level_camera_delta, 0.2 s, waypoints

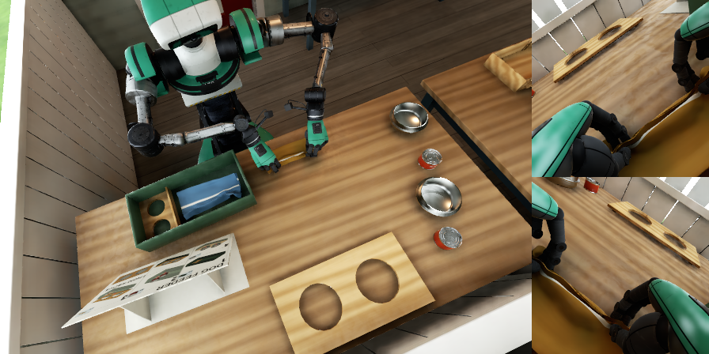R -58 918 487, 19 98 2, 51 -8 -85, 1, tips 17 43 122, 24 60 125, 6 59 124, -10 43 56, -22 41 51. L 82 919 543, -14 98 -11, -19 8 98, 0, tips 17 -43 121, 24 -59 125, 7 -57 124, -10 -43 56, -22 -42 51. Base. Camera 1733, -9 90 43, 100 10 0

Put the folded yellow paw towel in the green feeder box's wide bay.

R499498500500500500499t501515493i498488496m499490496r500500500l500500500 L500498501500500500499t501485493i498512496m499510496r500500500l500500500
